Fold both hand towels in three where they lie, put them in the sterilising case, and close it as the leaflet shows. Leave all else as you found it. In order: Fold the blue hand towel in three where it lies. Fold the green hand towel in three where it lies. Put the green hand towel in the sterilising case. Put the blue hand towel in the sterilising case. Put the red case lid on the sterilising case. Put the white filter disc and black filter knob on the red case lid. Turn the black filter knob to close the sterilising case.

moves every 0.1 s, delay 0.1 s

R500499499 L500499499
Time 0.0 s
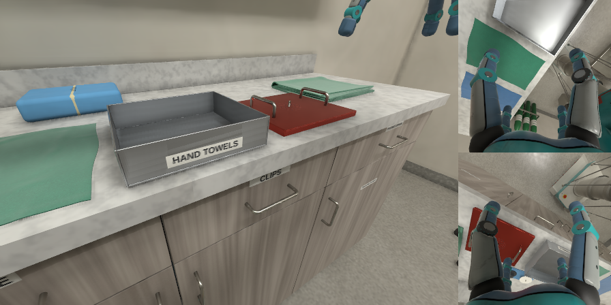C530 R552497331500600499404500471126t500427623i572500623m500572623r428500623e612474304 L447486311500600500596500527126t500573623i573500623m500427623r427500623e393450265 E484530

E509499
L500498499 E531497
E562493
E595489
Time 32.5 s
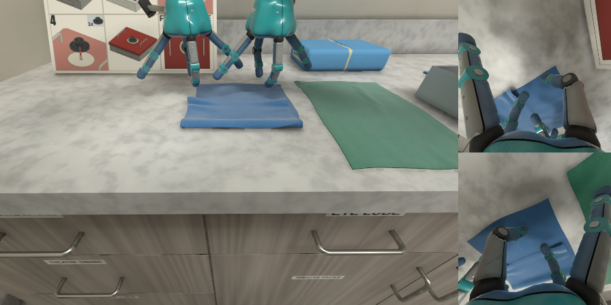C539 R517533355500600505527505404030t500478623i596500608m500522623r404500608e566477300 L479532355499600505474495597031t500523623i596500608m500478623r404500608e433470299 E500539

R512505511496503500500t500501499i501500500m500498499r501500500 L504505512497502500500t500498500m500502500
R506509505t500504499i499500501m500494498r501500501 L502508507t500498499m500504498
R502507501t500506498i495500504m500491497r503500503 L499506502500500500500t500495498i498500502m500509497r503500503
Ri493500506m500490496r505500504 Lt500499500i499500500m500501500r500500501
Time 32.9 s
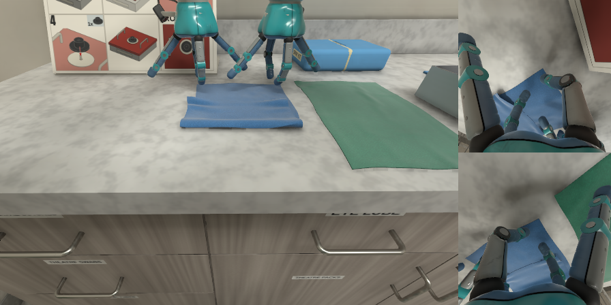C539 R521536359500600499524499403022t500481622i595500609m500517621r406500610e563478300 L481535359500600500477500597025t500520622i596500608m500482622r404500608e443473298 E500539

Rt500498501i503500498m500504502r498500498 L500499499t500498500i499500501m500504499r501500501
Ri504500497 Lt500501502i501500499m500495502r499500499
Li503500497
Ri503500497 Lt500501501i502500498
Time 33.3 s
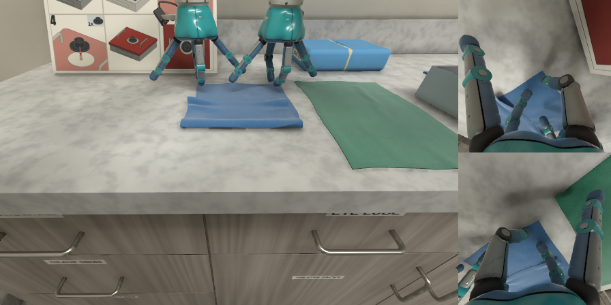C539 R521537359500600500524499403023t500481622i593500611m500518622r405500610e563478300 L481536360500600500477500597022t500519623i595500610m500483623r406500610e443473298 E500539

R501499499t500500501i503500497 L501500499i502500498
R502502499 L501503499
R502505499 L501506499r498500498
R501505499 L501506499
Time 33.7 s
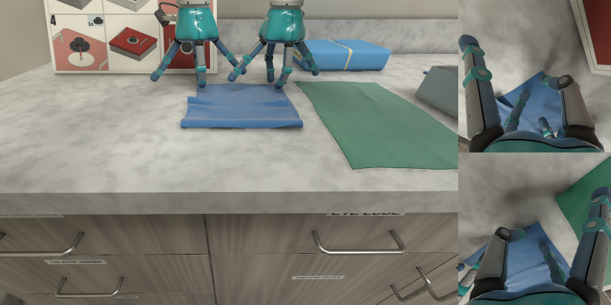C539 R522538359500600500524500403025t500481623i596500609m500519623r404500609e563479300 L481537360500600500477500597025t500519623i594500610m500481623r405500610e445474298 E500539

R500504499 L500504499
hold
Rt500499500
L500501499
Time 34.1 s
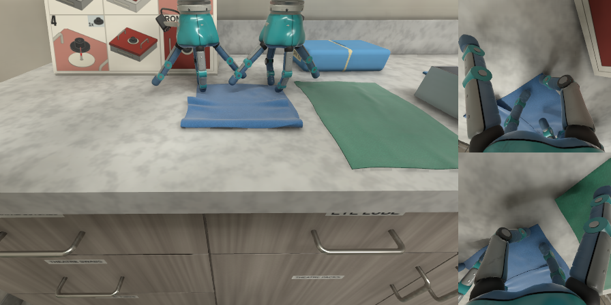C539 R522539360500600500524500403024t500481623i596500608m500519622r404500609e563479300 L481538360500600500477500597024t500519623i594500610m500481623r406500610e445475298 E500539

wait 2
Rt500504501m500497501 Lt500495500i502500498m500504500
hold
Rm500496501 Lt500495500m500504500
Rt500505500m500496500 Lt500495500m500504500
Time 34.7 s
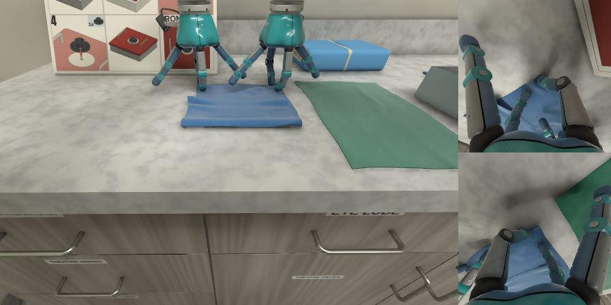C539 R522539360500600500524500403016t500486623i596500608m500516623r404500609e563479300 L481538360500600500477499597015t500514623i594500611m500485623r406500610e445475298 E500539

Rt500505500m500496500 Lt500496500m500504500
Rm500496500 Lt500496500m500504500
R500501498t500504501m500496501 Lt500496501m500504501
Rt500504501m500497501 Lt500496501m500504501
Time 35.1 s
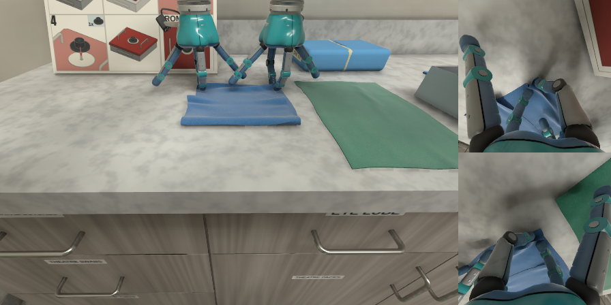C539 R522539359500600500524500403005t500492623i596500608m500510623r404500609e563479300 L481538360500600500477500597007t500509623i594500611m500488623r406500610e445475298 E500539

Rt500504501m500496501 Lt500496500m500505500
Rt500505500m500496500 Lt500498499m500503499
Rt500505500m500495500 Lt500494497i502500498m500508496r499500499
Rt500502499m500497499 Lt500492496i499500501m500511494r501500501
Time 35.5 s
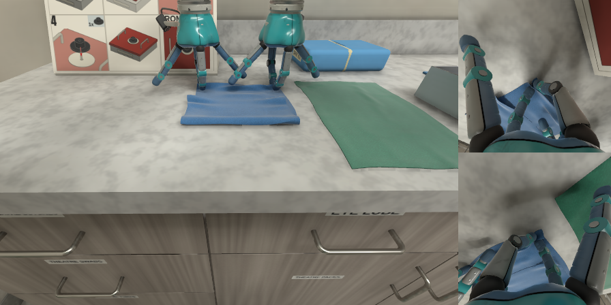C539 R522538359500600500524500403000t500495625i596500608m500509624r404500609e563479300 L481538360500600500477500597001t500506623i594500611m500492623r406500610e445475298 E500539

R501503499t500507496i499500501m500491495r501500501 Lt500491495i496500503m500513493r504500504
Rt500511494i495500504m500485492r505500504 Li494500504r506500505
R501500499t500512493m500484491 L500498499i494500504r506500505
R501494498i495500504r505500504 L500492498i494500504r505500504
R501487496i495500504r505500504 L499486496i494500504r504500503
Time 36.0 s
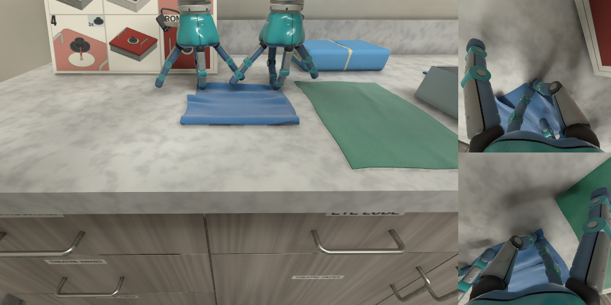C539 R522538359500600500524500403000t500495624i592500612m500508624r408500612e564479300 L481538359500600500477500597000t500505623i588500615m500492623r412500615e444474298 E500539

R500481493i495500504r505500504 L499481492i494500503
R499481488i494500504r506500504 L499481488i494500503
R499483485i494500504r506500504 L500482486i494500503r501500501
R500485483i494500504r506500504 L500485483i495500503
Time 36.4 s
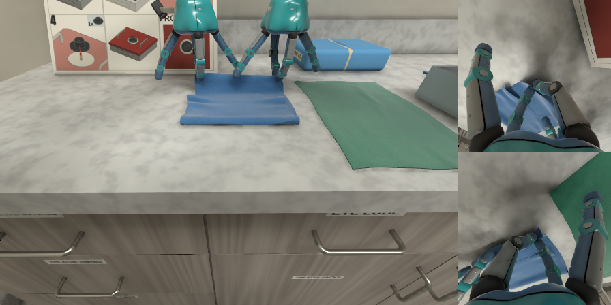C539 R522531356501600500524500403000t500496624i587500616m500508624r414500616e570476300 L481531356500600500477500597000t500505623i581500619m500492623r415500617e436469299 E500539

R500488480i494500503r506500503 L499488480i495500502
R499491478i494500503r505500503 L499492478
R499494477i495500503 L499495477i498500501
R500498477i495500502r504500502 L500498477
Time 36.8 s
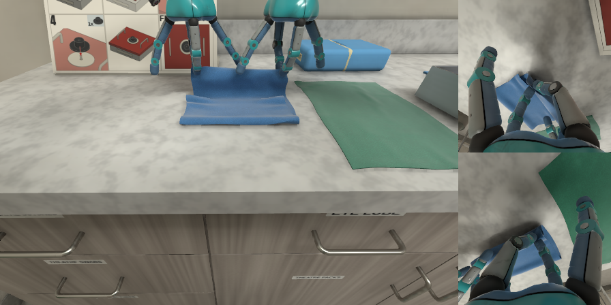C539 R522527347500600500524500403000t500496624i580500620m500508624r420500620e578475299 L481527347500600501477499597000t500505623i575500622m500492623r415500618e426465300 E500539

R500502479i496500502r502500501 L500501479
R500504480 L500504480
R500506481r501500500 L499506481
R500507483 L499507483
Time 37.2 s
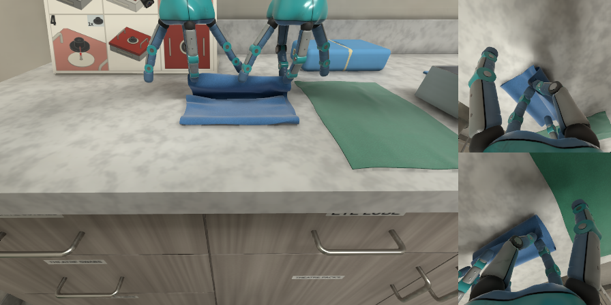C539 R522529338500600500524500403000t500496624i575500622m500508624r422500621e583477298 L481528338500600500477500597000t500505623i575500622m500492623r415500618e421465299 E500539

R500509485r501500500e506511497 L500509485
R499510486r502500501 L500510486
R499511487 L499511487
R499508490 L499508491
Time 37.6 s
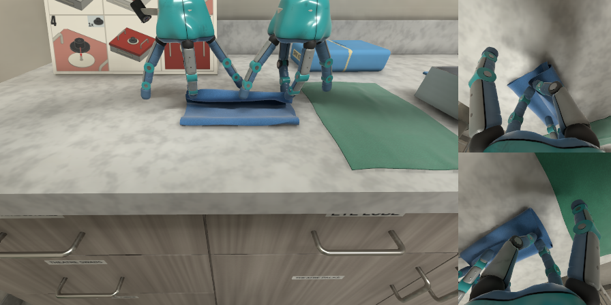C539 R522534332500600500524500403000t500496624i575500622m500508624r424500622e586481297 L481533332500600500477500597000t500505623i575500622m500492623r415500618e418468299 E500539

R500503495 L500503495
hold
R500499499
hold
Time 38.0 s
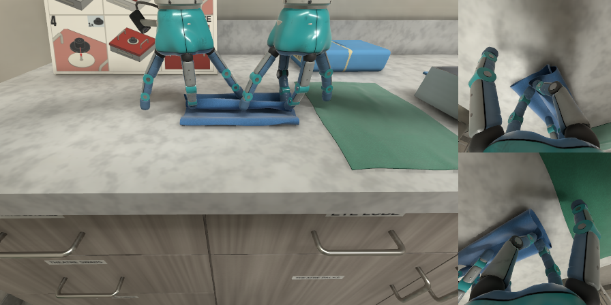C539 R522536330501600500524499403000t500496624i575500622m500508624r425500622e586482297 L481535331500600500477500597000t500505623i575500622m500492623r415500618e418468299 E500539

hold
R500500496 L499500496
R500501494 L499501493
hold
hold
